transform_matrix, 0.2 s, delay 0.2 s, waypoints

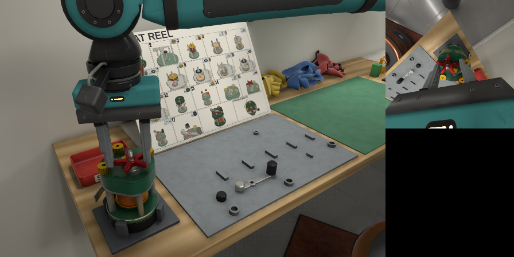R 788 337 149, 0 0 -100, 91 42 0, 46. Camera 579 667 409, 26 -83 -49, -96 -29 -2
matrix: -0.420 0.907 0.004 0.788 0.907 0.420 0.002 0.337 0.000 0.004 -1.000 0.149; gripper: 0.046

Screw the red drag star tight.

matrix: 0.216 0.976 0.003 0.789 0.976 -0.216 -0.002 0.335 -0.001 0.003 -1.000 0.149; gripper: 0.040
